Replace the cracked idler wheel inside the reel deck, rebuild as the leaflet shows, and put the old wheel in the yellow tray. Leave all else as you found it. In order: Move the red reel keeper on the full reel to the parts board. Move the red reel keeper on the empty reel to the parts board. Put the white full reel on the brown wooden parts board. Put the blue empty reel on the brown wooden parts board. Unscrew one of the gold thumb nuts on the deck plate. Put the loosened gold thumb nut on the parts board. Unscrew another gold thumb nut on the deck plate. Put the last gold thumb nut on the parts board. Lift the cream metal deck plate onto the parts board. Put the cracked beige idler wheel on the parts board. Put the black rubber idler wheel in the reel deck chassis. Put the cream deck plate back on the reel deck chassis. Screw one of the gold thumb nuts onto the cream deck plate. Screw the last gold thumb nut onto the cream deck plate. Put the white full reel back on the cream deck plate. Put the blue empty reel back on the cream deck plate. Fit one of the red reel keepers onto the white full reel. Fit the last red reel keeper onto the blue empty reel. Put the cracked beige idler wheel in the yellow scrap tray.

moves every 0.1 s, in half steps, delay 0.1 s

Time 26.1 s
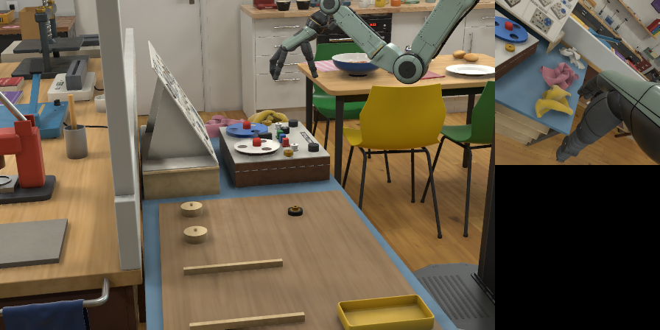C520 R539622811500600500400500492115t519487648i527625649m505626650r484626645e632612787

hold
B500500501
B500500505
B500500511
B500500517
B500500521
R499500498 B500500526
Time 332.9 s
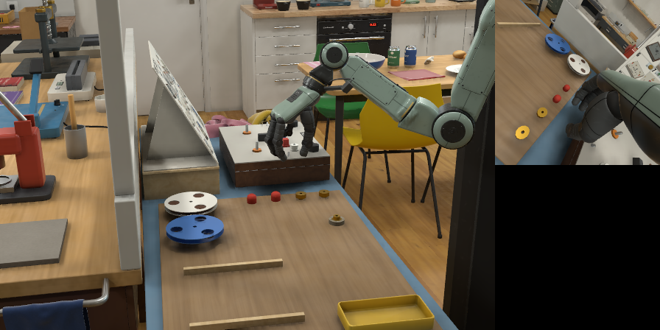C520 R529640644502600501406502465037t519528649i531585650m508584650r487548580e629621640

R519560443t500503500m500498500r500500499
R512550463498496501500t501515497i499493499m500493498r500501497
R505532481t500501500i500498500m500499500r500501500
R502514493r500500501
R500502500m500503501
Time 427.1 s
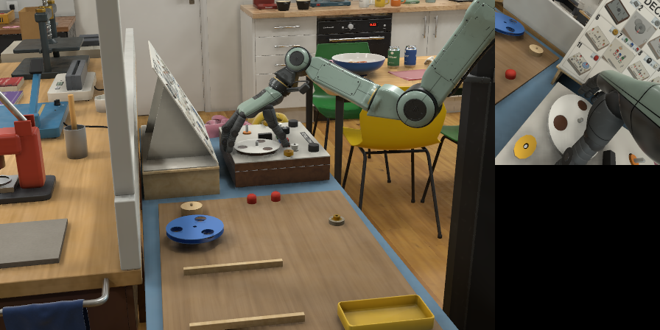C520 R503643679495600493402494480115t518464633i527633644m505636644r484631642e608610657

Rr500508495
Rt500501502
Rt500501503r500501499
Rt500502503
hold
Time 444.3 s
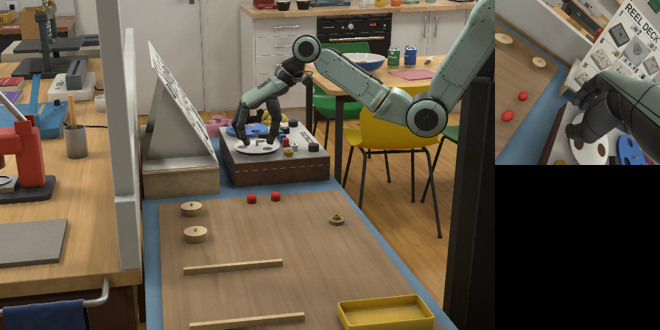C520 R506632656498600500400498494039t520527649i530586650m508586650r487549579e612615644

R515518401499504498500t499500500i500498500m500498500r500500501
R516526402500504500500t500504500i500497500m500498500r499500500
R514534403499504498500t501516497i499492499m500493498r500500497
R513536405499504498500t500501500i500499500m500499500r500500499
R493542432499504498500r500500501
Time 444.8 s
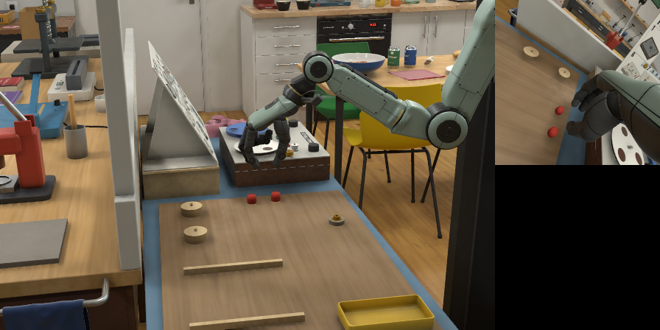C520 R511640629499600500400499499027t520535647i530581649m508582649r486549578e620618634

R463548478499504498500
R447544513499504498500r500500501
R452534526500504500500
R471520525
R490506513
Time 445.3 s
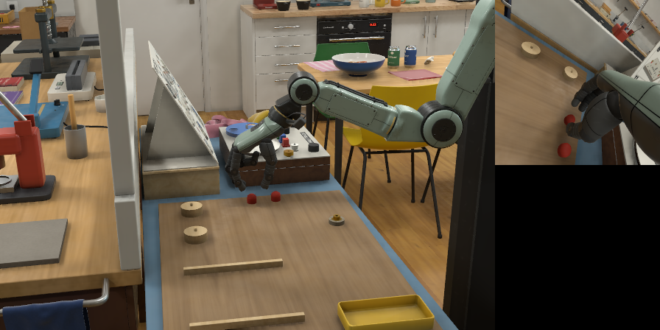C520 R500651629501600500400501502036t519529649i531583650m508584650r486548580e613616634

hold
hold
hold
hold
hold
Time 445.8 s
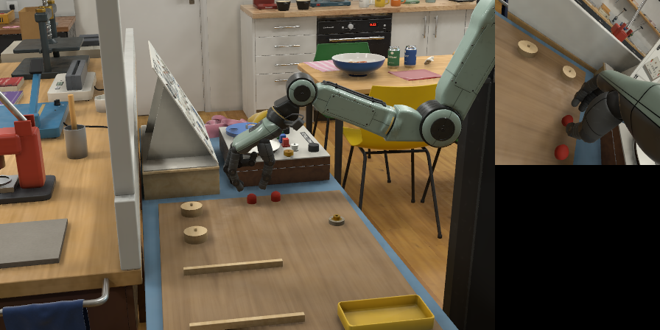C520 R500651629500600500400500502036t519529649i531583650m508584650r486548580e614616634

hold
R498500501
R498500501
hold
hold
R501516502
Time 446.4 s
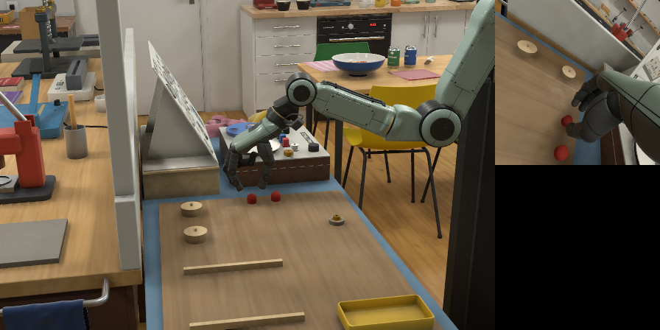C520 R500651629500600500400500502036t519529649i531583650m508584650r486548580e613616634

R501532502t500502500i500499500m500499500
R501538502t500506500i500495500m500495500
R501534502t500509500i500492500m500492500
R500520500t500510500i500490500m500490500
R500506500t500501500i500499500m500499500
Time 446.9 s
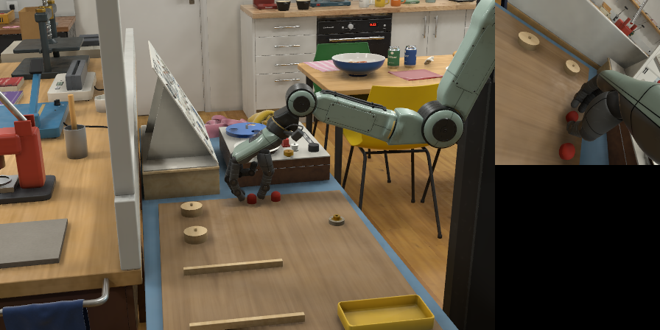C520 R500659630500600500400500502023t519535649i531577650m508577650r486548580e615616634

Rt501506498i500497499m500497499r500500499
Rt502515495i499493497m499494497r500500496
R500500500t503524492i498487496m499488496
Ri498487496r500500496
R500498500m500492497r500500497
